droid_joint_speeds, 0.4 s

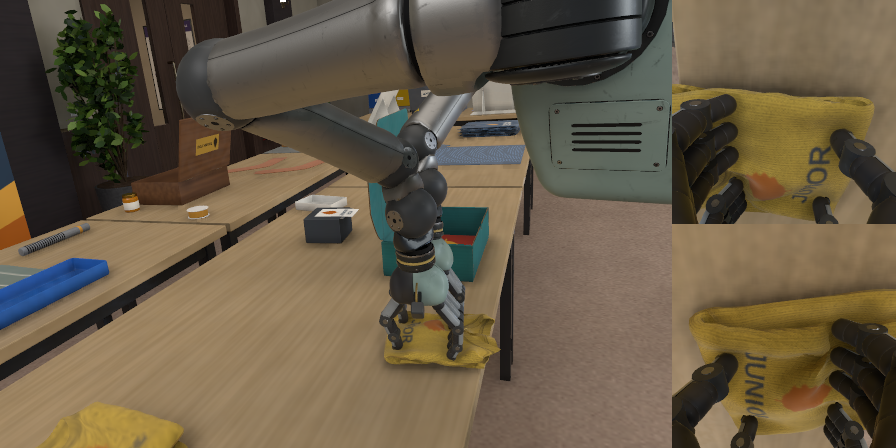R joints 85 32 -120 119 -53 -15 -31, 357 -95 29, -6 16 -98, -93 -37 -1, 72, tips 0 -46 145, 23 44 147, 0 44 147, -23 44 147. L joints 87 8 -122 117 -56 -19 36, 322 -10 32, 1 -11 -99, 93 37 -3, 72, tips 0 46 145, 23 -44 147, 0 -44 147, -23 -44 147. Torso joints 774. Base. Camera -31 655 480, 58 -76 -30, -80 -59 -9

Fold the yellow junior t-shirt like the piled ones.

[-0.01, 0.00, 0.00, -0.01, 0.01, -0.01, -0.01, 0.42, 0.000, 0.000, 0.000, 0.000, 0.000, 0.000, 0.000, 0.000, 0.000, 0.000, 0.000, 0.000, -0.01, -0.01, -0.01, -0.02, 0.01, -0.01, -0.01, 0.42, 0.000, -0.001, -0.003, 0.000, 0.000, 0.000, 0.000, -0.002, -0.003, 0.000, -0.003, -0.003, 0.000, 0.000, 0.000, 0.000]
